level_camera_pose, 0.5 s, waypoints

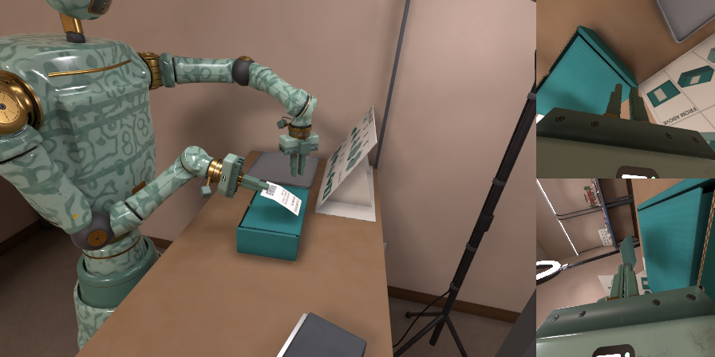R -10 405 702, 94 26 -21, -25 97 6, 0. L 93 424 837, 0 100 0, 93 0 37, 14. Base. Camera 565, 0 47 88, 100 0 0
R498601425594526479475597506000 L523606459500600500593500537014 B500500500

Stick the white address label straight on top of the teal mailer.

R498603430594526479475597506000
